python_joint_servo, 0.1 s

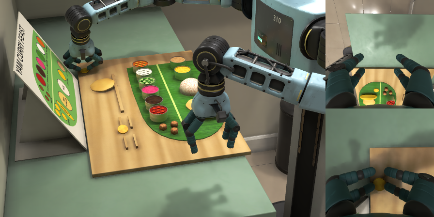R joints 92 42 -103 55 79 -89 -157, 583 -439 19, -6 -34 -94, -99 17 0, 14, tips 19 -15 108, 19 16 107, -19 17 109, -19 -18 109. L joints 91 65 -76 108 94 -104 -146, 450 289 129, 0 1 -100, 99 -17 0, 69, tips 18 43 131, 19 -43 131, -19 -43 131, -19 42 131. Torso joints 659. Base. Camera 911 1238 843, -29 -81 -51, -93 36 -3
right.servo_j([1.606, 0.736, -1.794, 0.958, 1.383, -1.555, -2.734])
right.gripper.move(0.014)
right.move_thumb(0.019, -0.015, 0.108)
right.move_index(0.019, 0.016, 0.107)
right.move_middle(-0.019, 0.017, 0.109)
right.move_ring(-0.019, -0.018, 0.109)
left.servo_j([1.584, 1.126, -1.328, 1.879, 1.647, -1.810, -2.551])
left.gripper.move(0.069)
left.move_thumb(0.018, 0.043, 0.131)
left.move_index(0.019, -0.043, 0.131)
left.move_middle(-0.019, -0.043, 0.131)
left.move_ring(-0.019, 0.042, 0.131)
torso.move(0.659)
base.move(0.000, 0.000, 0.000)

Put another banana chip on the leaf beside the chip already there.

right.servo_j([1.673, 0.766, -1.809, 1.096, 1.402, -1.619, -2.645])
right.move_thumb(0.019, -0.014, 0.108)
right.move_middle(-0.019, 0.013, 0.108)
right.move_ring(-0.019, -0.014, 0.107)
left.servo_j([1.584, 1.128, -1.327, 1.881, 1.647, -1.810, -2.551])
left.gripper.move(0.070)
left.move_ring(-0.019, 0.043, 0.131)
